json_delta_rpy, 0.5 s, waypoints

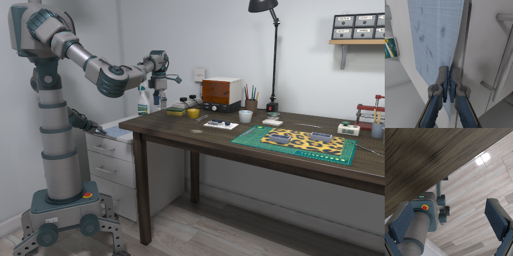R 451 -238 868, 0 0 -100, 0 -100 0, 96. L 246 311 611, 69 45 -57, -47 -31 -82, 2. Base. Camera 76 -1469 1151, 38 88 -29, 92 -40 0

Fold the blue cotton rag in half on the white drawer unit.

{"right": {"position": {"x": 0.0, "y": -0.1, "z": -0.1}}, "left": {"position": {"x": 13.4, "y": 8.5, "z": 14.4}, "rotation": {"roll": -18.0, "pitch": 25.2, "yaw": -4.1}, "grip": 0.00}}
